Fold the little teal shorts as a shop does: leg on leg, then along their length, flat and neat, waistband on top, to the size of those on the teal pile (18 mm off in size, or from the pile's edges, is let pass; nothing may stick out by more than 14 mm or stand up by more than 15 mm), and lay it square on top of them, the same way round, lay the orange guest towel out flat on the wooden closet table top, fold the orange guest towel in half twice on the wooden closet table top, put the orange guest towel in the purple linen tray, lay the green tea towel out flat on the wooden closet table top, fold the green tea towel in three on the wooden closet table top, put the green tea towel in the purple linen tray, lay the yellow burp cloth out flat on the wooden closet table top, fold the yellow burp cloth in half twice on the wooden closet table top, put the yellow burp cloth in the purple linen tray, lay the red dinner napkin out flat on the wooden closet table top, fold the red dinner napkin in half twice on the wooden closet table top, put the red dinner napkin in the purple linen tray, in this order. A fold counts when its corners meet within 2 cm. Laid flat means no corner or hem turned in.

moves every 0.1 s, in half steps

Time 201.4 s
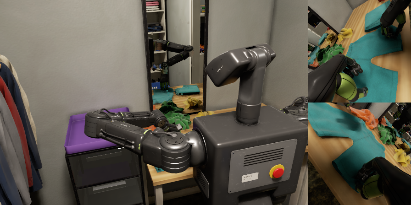C523 R576692498500600500442499582002t517543620i521559624m504562624r488561621l472563610e663618479 L517670500501600500440500420037t515479625i521427625m504427625r488426622l473425610e444601436

Rt500504499l500497500
hold
Ri500495499m500498500r500499500
Rt500504499r500498500l500499500
Rt500505499m500498500
R502500496i500494499m500498500r500498500l500498500
R503496498t500506498
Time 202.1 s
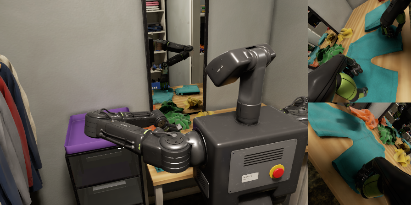C523 R576692498500600500442500582000t516544621i521558624m504560624r488557621l472559610e663618479 L517670500501600500440500420037t515479625i521427625m504427625r488426622l473425610e444601436

R502488499m500497499r500498500l500498500
R500480500t500507497i499493497m500497499
R497472502l500498500
R498468504r500499500 L500498497
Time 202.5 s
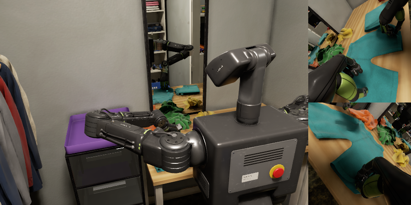C523 R576689498500600500443500582000t516544621i521558624m504558624r488555621l472557610e663616479 L517670500501600500440500420037t515479625i521427625m504427625r488426622l473425610e444601436

R496462505i500493498e501474504
R498456507t501507498e501470504
R496452508e501468504
R498448507m500498500
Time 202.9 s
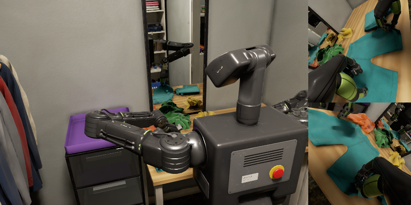C523 R575680500500600500443500582000t516544621i521558625m504557624r488555621l472556610e664610480 L517671500501600500440500420037t515479625i521427625m504427625r488426622l473425610e443601436

R498450507t501508497i499492497r500499500
R498460504l500499500
R498474501i499491497m500497499
Ri500491497r500499500
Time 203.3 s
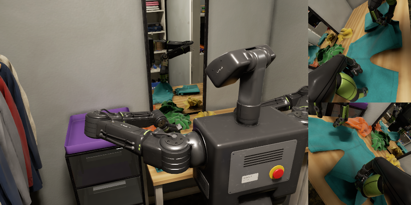C523 R575672501500600500443500582000t515545621i520558625m504557624r488554621l472555610e664606480 L517670500501600500440500420037t515479625i521427625m504427625r488426622l473425610e443601436

R499496498
hold
hold
hold
R499504498
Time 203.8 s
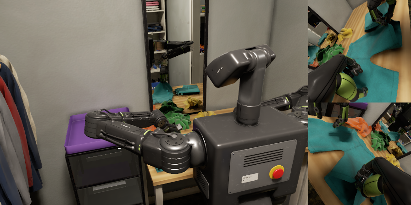C523 R574672501500600500443500582000t516544621i521558625m504556624r488553621l472555610e664606480 L517670500501600500440500420037t515479625i521427625m504427625r488426622l473425610e443601436

R496512498
R495520496
R493526498
R493526498
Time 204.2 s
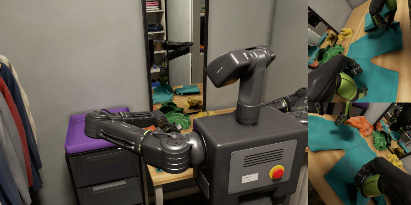C523 R573677501500600500443500582000t516544621i521558625m504556624r488553621l472555610e662608481 L517670500501600500440500420037t515479625i521427625m504427625r488426622l473425610e443601436

R492524496
R494524495
R496524495
R499520498
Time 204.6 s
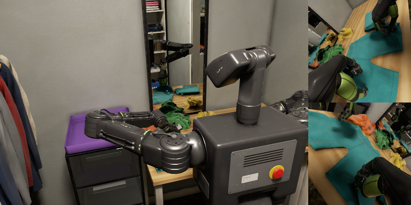C523 R572682501500600500443500582000t516544621i521558625m504556624r488553621l472555610e660612482 L517670500501600500440500420037t515479625i521427625m504427625r488426622l473425610e443601436

R499518498e495506504
R499518498501500502500e497506502
R499516498
R500516497
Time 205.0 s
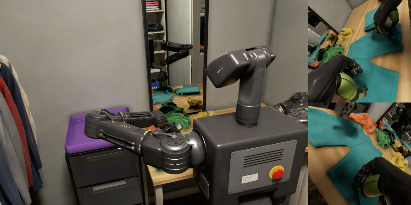C523 R572686501500600500443500582000t516544621i521558625m504556624r488553621l472555610e660614482 L517670500501600500440500420037t515479625i521427625m504427625r488426622l473425610e443601436

R500514497
R502512499
R502512499
R503512498
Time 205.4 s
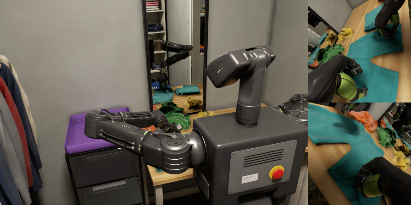C523 R572689501500600500443500582000t516544621i521558625m504556624r488553621l472555610e659616482 L517670500501600500440500420037t515479625i521427625m504427625r488426622l473425610e443601436

R503510500
R503506500
R502504499
hold
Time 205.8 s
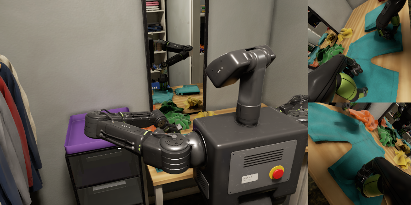C523 R572691501500600500443500582000t516544621i521558625m504555624r488553621l472555610e660617482 L517670500501600500440500420037t515479625i521427625m504427625r488426622l473425610e443601436

hold
hold
R501498494
R501500492t501507498
R503498488t500503499i499495498m501501500r500502500l500502500
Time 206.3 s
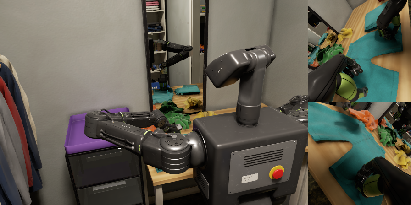C523 R572691500500600500443500582000t516545622i521558625m504556624r488553621l472555610e660617482 L517670500501600500440500420037t515479625i521427625m504427625r488426622l473425610e443601436

R505498486t500492502i500501500m500505501r500508500l500506500
R505496489t499485502i500507500m500509501l499510500
R504496492t500485502m500507501r500509500l500506499
R504494495t500486502i500510501m500509501r500510500l500508500
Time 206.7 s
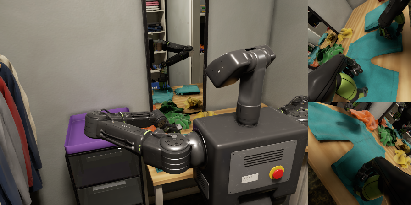C523 R573691498499600500443500582018t515531624i521564625m504564625r488563621l472564609e661618481 L517670500501600500440500420037t515479625i521427625m504427625r488426622l473425610e443601436

R505494496t500493501i500505501m500505501l500507500
R506492498500496500500t500493500i500507500m500507500r500508500l500510500
R506488498500492500500t500496500i500503500m500504500r500504500l500506500
R504474502500486500500t500496500i500504500m500504500r500504500l500505500
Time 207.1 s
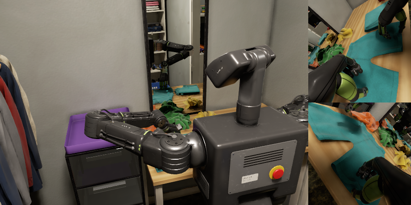C523 R574689498500600500439500579033t515523624i521571626m504571625r488571621l472574609e662616480 L517670500501600500440500420037t515479625i521427625m504427625r488426622l473425610e443601436

R504460505500482500500t500497500i500503500m500503500r500503500l500503500e512460496
R503446508500480500500
R504440509500480500500t500498500i500502500m500502500r500502500l500502500
R504446509500484500500
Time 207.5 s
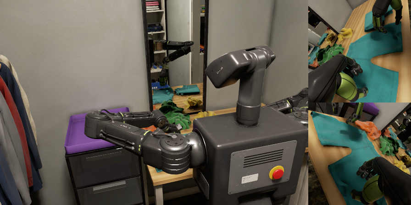C523 R575678500500600500429499570039t515520624i521574626m504574625r488574621l472577609e666607479 L517670500501600500440500420037t515479625i521427625m504427625r488426622l473425610e443601436

R502460506500488500500
R500478503
R500490500
hold
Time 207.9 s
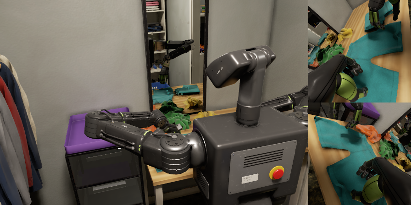C523 R575674501500600500426500567039t515520625i521574626m504574625r488575621l472577609e667604478 L517670500501600500440500420037t515479625i521427625m504427625r488426622l473425610e443601436

hold
B501500500
B508501500
B521502500
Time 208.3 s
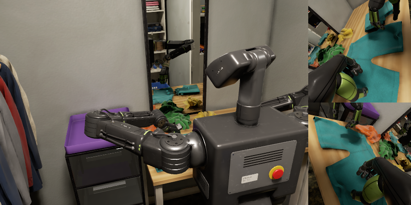C523 R575673502499600501426499567039t515520625i521574626m504574625r488575621l472577609e667604479 L516670501500600501440501420037t515479625i521427625m504427625r488426622l473425610e443601437

B533503500
L497504510498500501500 B540503500
R497504510 B539503501
B532503501
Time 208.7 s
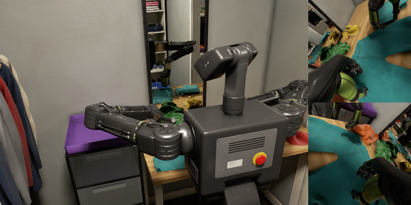C523 R569675520500600499426500567039t515520625i521574626m504574625r488575621l472577609e662604494 L511671519500600499440499420037t515479625i521427625m504427625r488426622l473425610e439601452

B518502500
hold
hold
hold
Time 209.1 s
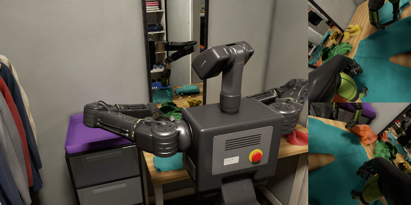C523 R569673520499600500426499567039t515520625i521574626m504574625r488575621l472577609e661604497 L510670519500600501440500420037t515479625i521427625m504427625r488426622l473425610e437601456

hold
hold
hold
hold
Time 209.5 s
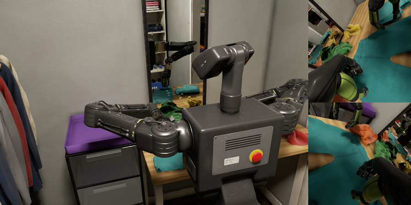C523 R569674522500600500426500567039t515520625i521574626m504574625r488575621l472577609e660604498 L510671521500600500440500420037t515479625i521427625m504427625r488426622l473425610e437601456

hold
hold
hold
R499500508500496500500 L516500495500504500500
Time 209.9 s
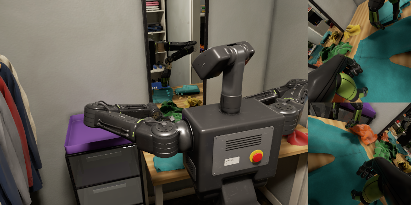C523 R569674521500600500426500567039t515520625i521574626m504574625r488575621l472577609e661604498 L510670520500600500440500420037t515479625i521427625m504427625r488426622l473425610e437601456

R496502518500492500500 L539502492500508500500
R494502529501486502500 L561504485500510500500
R494502536502482503500 L579506482500514500500
R495502541502480503500 L587506481500516500500
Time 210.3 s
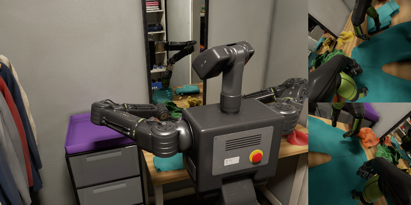C523 R567675528498600501419498558039t515520625i521574626m504574625r488575621l472577609e659603499 L524672517500600500433500426037t515479625i521427625m504427625r488426622l473425610e442603463

R493502542501480502500 L587506481500516500500e547506550
R491502541500482503500e479484515 L583506481502516499500e553506548
R492502540501482504500 L583508481502516499500
R493500542502482503500 L584508483500514500500
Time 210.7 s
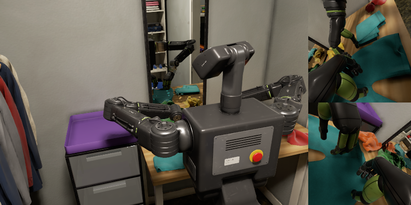C523 R566676539496600500411496545039t515520625i521574626m504574625r488575621l472577609e654600502 L545674513500600500424499435037t515479625i521427625m504427625r488426622l473425610e456605476

R495504541503482500500 L584510483500514500500t500501500i500499500m500499500r500499500l500499500
R492504540504480502500 L584506486502516499500
R491504541502480503500 L583508484502516499500e567510538
R491502541501480502500 L584506483500516500500e570508535
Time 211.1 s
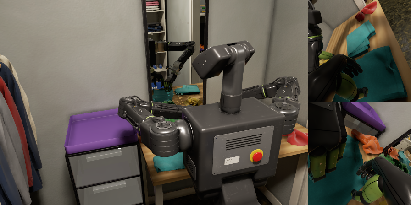C523 R564677547495600501406495533039t515520625i521574626m504574625r488575621l472577609e651603504 L561676511500600500417500444039t514480625i521426625m504426625r488425622l473424610e467607483

R492500543501480502500 L586506482500516500500e574506533
R492502540502480503500e475536513 L585508480500516500500
R492500540502482503500 L583506479502514499500
R489496543504482502500 L586502482500514497500
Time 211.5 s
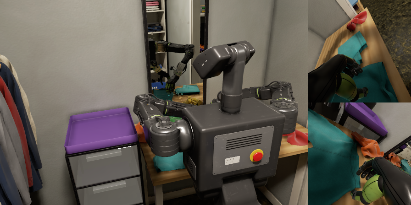C523 R563677557492600501402492520039t515520625i521574626m504574625r488575621l472577609e646609507 L580678507499600500412499453039t514480625i521426625m504426625r488425622l473424610e483608489

R492508536501480502500 L581510483499516498500
R494502532501484502500 L567504486502514499500e558526507
R497500522501490502500 L546500489502508499500e538534502
L523500491e517526500
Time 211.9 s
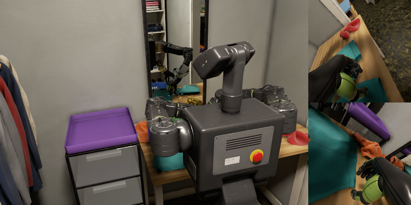C523 R562678563491600500401491509039t515520625i521574626m504574625r488575621l472577609e639615510 L593679505500600500408500461039t514480625i521426625m504426625r488425622l473424610e496614491

R497496500502498499500 L506498495502502499500e504510499
L498498497
hold
R499500498
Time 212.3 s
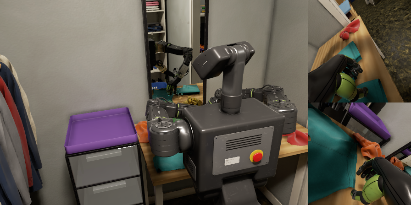C523 R561678563491600501401491509039t515520625i521574626m504574625r488575621l472577609e639615510 L593679505500600500408500462039t514480625i521426625m504426625r488425622l473424610e496615491

hold
R499504498 L500502497
R496512498 L501510494e503520498
R494522499 L502522493e504538495
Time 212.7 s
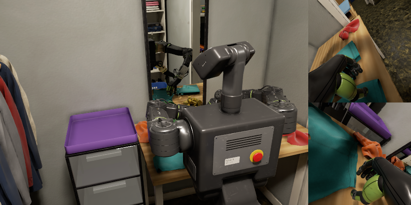C523 R561681564492600501401491509039t515520625i521574626m504574625r488575621l472577609e638616510 L594681504500600500408500462039t514480625i521426625m504426625r488425622l473424610e496617491

R494530502 L505530494e506552491
R495532504 L506534495e506558488
R494528502 L505532494e507556485
R497526500 L502526493e504548485
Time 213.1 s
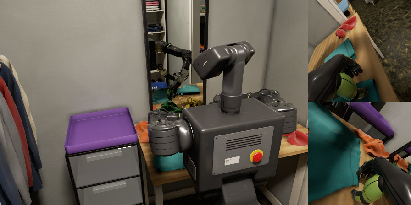C523 R560688565491600501401491509039t515520625i521574626m504574625r488575621l472577609e635620510 L595689504500600500408500462039t514480625i521426625m504426625r488425622l473424610e497630487

R497520500 L502520496e503538488
R499518498 L500520497e503532490
R499514498 L499516498e503528490
R499508498t500501500i500499500m500498500r500498500l500498500 L499510498t501499500i500501500m500501500r500501500l500501500e500522490
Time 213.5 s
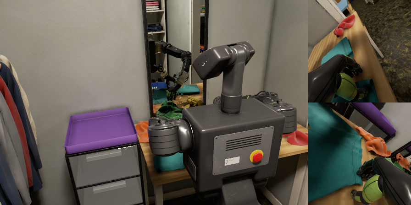C523 R560691565491600501401491509040t515519625i521574626m504574625r488575621l472577609e634622510 L596692504500600500408500462040t514481625i521426625m504426625r488425622l473424610e498635486

R499506498 Le501520492
R498506497t500503500i500498500m500499500r500493500l500493500 L496506498t501495500i500502500r500506500l500506500
R495506496t500509498i500495499m500499499 L495506496t502484497i500507499m500504499e497522490
R492508496t500514497i500493498m500497499 L492506496t501494500i500505500m500505500r500505500l500503500e495520489
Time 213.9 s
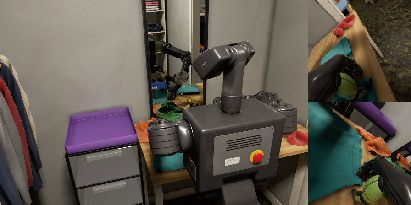C523 R560692565492600501401492509034t515522624i521570625m504572625r488568621l472570609e633622510 L595692503500600500408500462029t515473624i521431625m504429625r488431622l473429610e498638484

R490508497t501518496i499492498m500496499 L491506494t501496500i500504500m500505500r500503500l500503500e492514493
R490504497t501511498r500499500l500499500 L491504494t500499501i500503501m500504501r500505500l500504500e492510496
R492502496t501509498i500494499m500497499r500498500l500498500 L490504493t500499501i500504500m500505500r500505500l500505500e491514491
R492500496t500506499i500495500m500497500r500497500l500497500 L490504493t500500501i500505500m500505500r500505500l500506500e491514491
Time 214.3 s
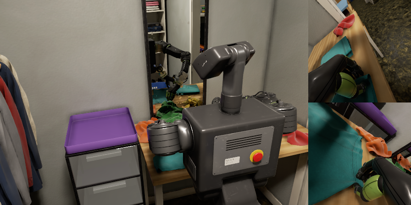C523 R558692565491600501401491509013t516537621i521563623m504567624r488566621l472569609e632623511 L594692503500600500408500462018t515468623i521435625m504435625r488436622l473433610e496641483

R492500499t500506499r500497500l500497500 L488504494t500499501i500506500m500506500r500505500l500505500
R492500499500500500500i500496499m500497500r500497500l500497500 L488504494t500499501i500505500m500505500r500505500l500506500
R493500498t500505499i500496499m500497500r500497500l500496500 L489504495t500500501i500505500m500505500r500505500l500505500
Rr500497500 L492504496t500499501i500505500m500505500
